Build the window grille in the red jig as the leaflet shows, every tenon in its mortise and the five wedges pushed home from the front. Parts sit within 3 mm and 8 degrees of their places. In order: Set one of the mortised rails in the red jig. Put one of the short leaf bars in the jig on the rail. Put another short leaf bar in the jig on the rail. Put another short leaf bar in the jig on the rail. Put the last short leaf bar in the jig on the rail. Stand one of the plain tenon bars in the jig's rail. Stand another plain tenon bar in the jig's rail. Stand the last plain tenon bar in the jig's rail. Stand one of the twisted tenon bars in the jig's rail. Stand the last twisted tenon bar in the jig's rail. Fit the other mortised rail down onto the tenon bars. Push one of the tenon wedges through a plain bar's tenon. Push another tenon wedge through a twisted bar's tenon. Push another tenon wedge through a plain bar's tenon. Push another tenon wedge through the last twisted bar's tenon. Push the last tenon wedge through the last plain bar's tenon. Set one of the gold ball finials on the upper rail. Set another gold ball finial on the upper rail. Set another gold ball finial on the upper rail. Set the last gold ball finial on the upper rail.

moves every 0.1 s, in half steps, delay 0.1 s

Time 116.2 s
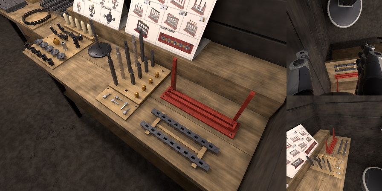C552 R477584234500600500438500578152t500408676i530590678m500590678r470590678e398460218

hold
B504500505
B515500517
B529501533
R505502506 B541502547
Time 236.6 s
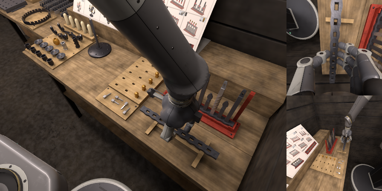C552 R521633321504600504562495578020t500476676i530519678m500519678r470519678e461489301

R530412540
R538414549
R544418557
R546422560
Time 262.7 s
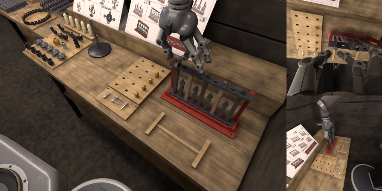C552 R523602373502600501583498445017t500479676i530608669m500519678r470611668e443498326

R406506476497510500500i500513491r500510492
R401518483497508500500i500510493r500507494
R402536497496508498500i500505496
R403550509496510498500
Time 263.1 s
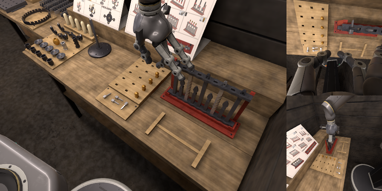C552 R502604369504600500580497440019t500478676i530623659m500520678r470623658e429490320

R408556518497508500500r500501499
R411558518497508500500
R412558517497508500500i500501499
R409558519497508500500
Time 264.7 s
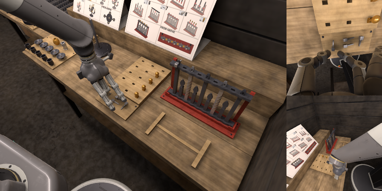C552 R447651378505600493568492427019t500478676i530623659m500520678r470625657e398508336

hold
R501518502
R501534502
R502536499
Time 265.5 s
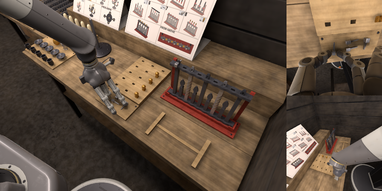C552 R447658378505600494568492427013t500481675i530622660m500516678r470625657e399513339

R505510496t500504501m500495500
Rt500499500m500499499
Rt500502499i500502498m500495497r500498501
Rt500505498i500498501m500491496r500493506
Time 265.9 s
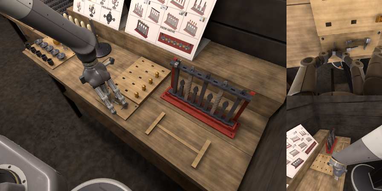C552 R447658379504600495568493427010t500482676i530622660m500514679r470624657e400512339

Rt500506498i500494505m500489496r500493506
R505506496i500492506m500491496r500492506
R505496496i500494505m500492497r500492506
R505482496i500495503r500492506
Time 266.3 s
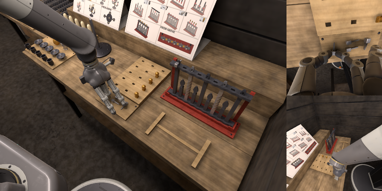C552 R447658378504600494568493427008t500482675i530612667m500512677r470616664e400512339

R501454502i500498501r500492505
R501432502i500498501r500492505
R514418495i500494503r500492505
R530416487500498500500i500494504r500492505
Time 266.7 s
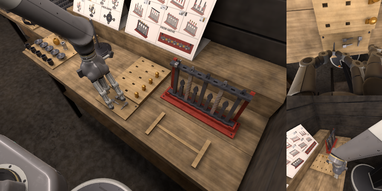C552 R448647378505600494568492427008t500482675i530608670m500513678r470607670e398507335

R556430475i500494503r500492504
R578448460498496501500i500495503r500493504
R593458456497494500500i500497501r500495502
R593462456i500497501r500496502
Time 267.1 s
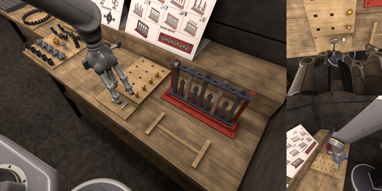C552 R462633372505600495570493429008t500482675i530601674m500513678r470598675e404497327

R588466457500496500500
R587470459500494500500i500496502
R591466458499494498500
R592464459499496498500
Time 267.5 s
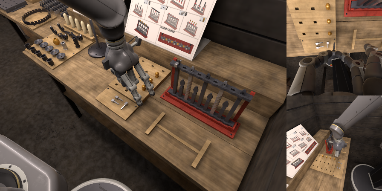C552 R482625363505600495572492431008t500482675i530597675m500513678r470595676e415492323

R590464459500496500500
R587466456500494500500
R589464455
R588462457499496498500
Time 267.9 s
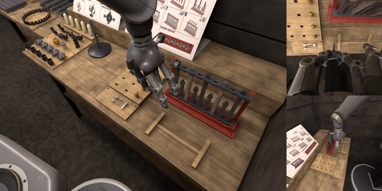C552 R502618353506600495575492434008t500482675i530596676m500513678r470595676e426490320

R591466468499496498500e542508503
R593474486500496500500
R584486514
R568494536499498498500
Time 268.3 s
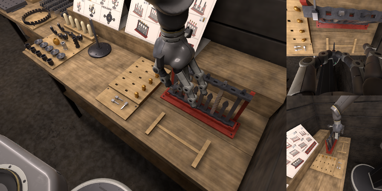C552 R522611348506600495577492436008t500482675i530596676m500513678r470595676e437491320

R549496543
R532498538
R520500525
R511500514
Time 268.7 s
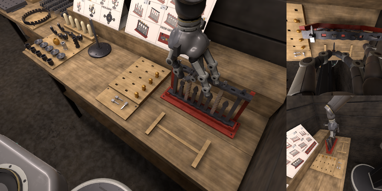C552 R532610357506600494577491437008t500482675i530596676m500513678r470595676e444498326

hold
hold
R500500503503500500500
R502496506504498502500
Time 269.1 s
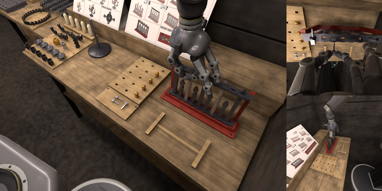C552 R532610358506600494577492437008t500482675i530596676m500513678r470595676e445500327

R505492506505496504500
R506494508505496504500
R507498510
R506500508
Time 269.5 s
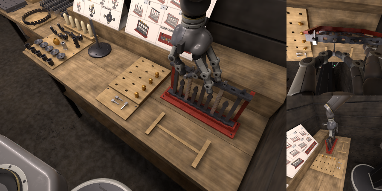C552 R533609359504600498579495439007t500482675i530596676m500512677r470595676e447499326

R504500505t500504499i500499500m500493498
R502500503t500503499
R499500498t500499502i500529481m500502503r500530481
R499500498t500501502m500500503
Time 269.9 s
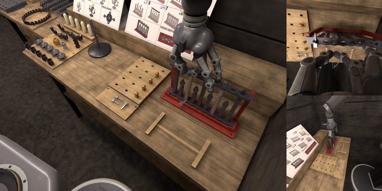C552 R534609360504600498579495439000t500486674i530595676m500506676r470595676e448500326

Ri500525483m500500502
Rt500504500
Rt500505500
Rt500502499m500496498
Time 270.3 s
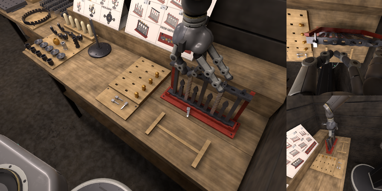C552 R534609360504600498579495439000t500487676i530624658m500508679r470624658e447500326

Rt500504498i500498501m500492496r500498502
R493504490500498500500t500500499m500497498
R485510477500494500500t500487500i500500499m500513500r500499501
R470516458500486503500t500479501i500505496m500529501r500501499
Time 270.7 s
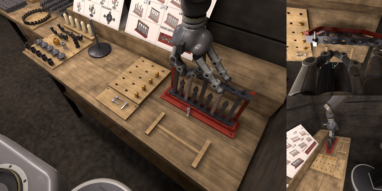C552 R533610359504600498580495440000t500487676i530619662m500507678r470623659e447499326

R454524440500478503500t500479501i500505496m500528501r500502498
R452532434500468503500t500499500i500505496m500503500
R459536440500456503500t500497499i500504496m500500499r500502498
R474540457500450503500t500492499m500505499r500503497
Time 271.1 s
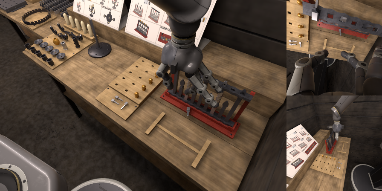C552 R523616346503600499590497457034t500471677i530623659m500528679r470622659e445492319

R488540469498448501500t500480499m500519499
R497538477498448501500t500474500i500504496m500526500
R498536481500446503500t500471500i500503497m500528500
R498536481501446502500t500470500m500528500
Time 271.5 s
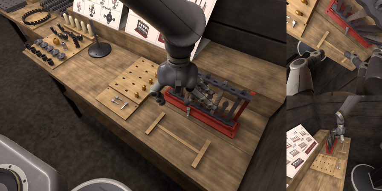C552 R521624340502600499600498497070t500453676i530621660m500546678r470622659e449491314

R499536483501448502500t500473500m500528500
R498536484500448500500t500474500m500526500
R498538484500448500500i500503497
R501538484498448501500m500509499
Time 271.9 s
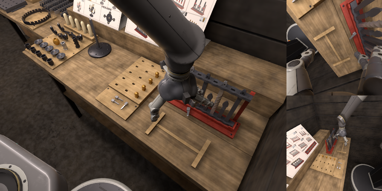C552 R520633336501600500593499538136t500421677i530620661m500581679r470622659e456492311

R501536484498448501500t500493499
R499532486501452502500t500495499i500503497
R500526487501460502500t500497499
R500518490500472500500i500503497
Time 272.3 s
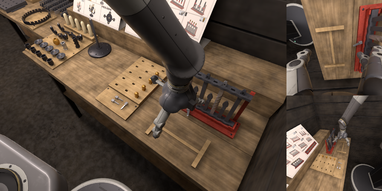C552 R520640333500600500572500570150t500412676i530619662m500585678r470622659e463494309

R498512494500482500500i500506494
R499506498500492500500i500507494
hold
Ri500503497
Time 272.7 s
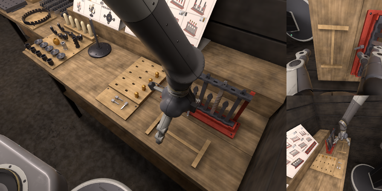C552 R520643332500600500563500578150t500412676i530620661m500586678r470622659e466495308

R500500500500500500500i500503497
hold
Ri500502498r500502498
Rt500499500i500496503m500502500r500494504
Rt500497500i500484511m500503500r500482512
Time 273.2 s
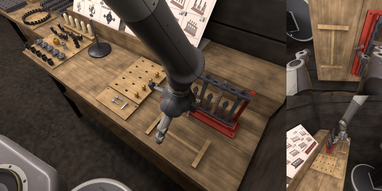C552 R520643332500600500563500578151t500412676i530621661m500586678r470622659e466495308

Rt500496500i500475514m500504500r500473516
Ri500482510m500503500r500479511
hold
Ri500494501r500495501
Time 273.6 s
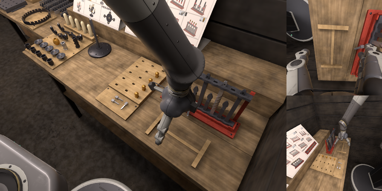C552 R520643332500600500563500578152t500408675i530596676m500590678r470596677e466495308

Ri500496501
hold
R502506503
R509518511
R517530519
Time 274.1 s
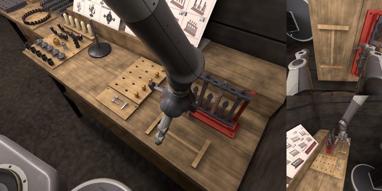C552 R520643332500600500563500578152t500408676i530591678m500591678r470591678e467495308

R522536526
R520534525
R515526519
R510518513
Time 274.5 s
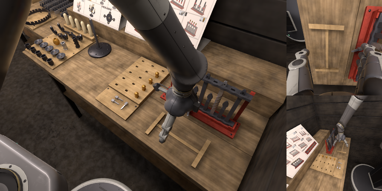C552 R524650337500600499563501578152t500408676i530591678m500591678r470591678e472502313

R508512507
hold
R501502502
R500500500
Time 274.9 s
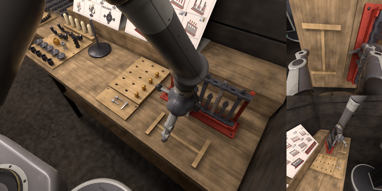C552 R526653339500600500563500578152t500408676i530591678m500591678r470591678e474505314

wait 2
R500502500
R497506500
R497510500
R499510498
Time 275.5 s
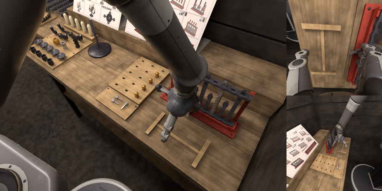C552 R526654339500600500563500578152t500408676i530591678m500591678r470591678e474505314

R499508498
hold
R500504500
R500506500
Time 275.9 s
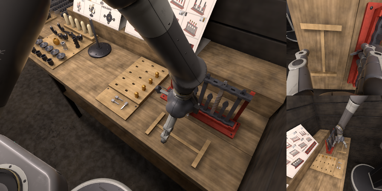C552 R526656338500600500563500578152t500408676i530591678m500591678r470591678e474506315

R500506500
R500506500
hold
hold
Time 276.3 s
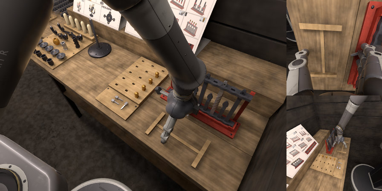C552 R526657338500600500563500578152t500408676i530591678m500591678r470591678e475507315

R500502500
Rm500500501
R499502498
R499502496m500499501
R498502494
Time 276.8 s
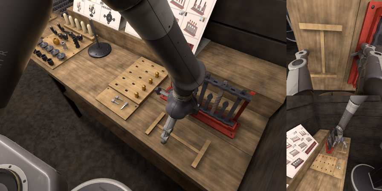C552 R526657338501600500563499578152t500408676i530591678m500592678r470591678e475507315

R497502492
R495502491
R497502492m500497501
R497502492m500496501
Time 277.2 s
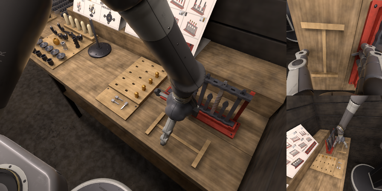C552 R525657337501600500563499578152t500408676i530591678m500593677r470591678e475506314

R497504492
R498506494m500495501
R498506494m500495502
R498506494
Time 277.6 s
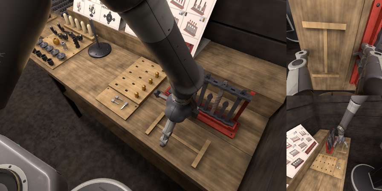C552 R525658335501600500563499578152t500408676i530591678m500592677r470591678e476506313

R498504494m500494502
R498504494m500494503
Rm500493503
hold
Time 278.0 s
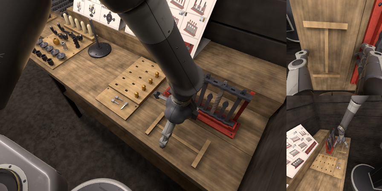C552 R524658334501600501563499578152t500408676i530591678m500593677r470591678e476506313

Rm500492503
hold
hold
Rm500491503
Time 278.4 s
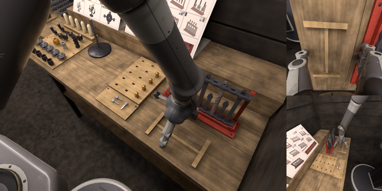C552 R524658334501600501563499578152t500408676i530591678m500592677r470591678e476506313

Rm500491503
Rm500491504
hold
hold
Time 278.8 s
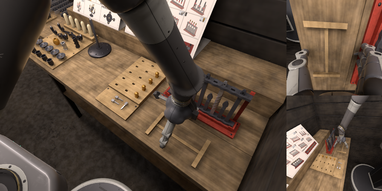C552 R524658334501600501563498578152t500408676i530591678m500591678r470591678e476505312

hold
hold
R500496500498500501500
R500492503495500504500
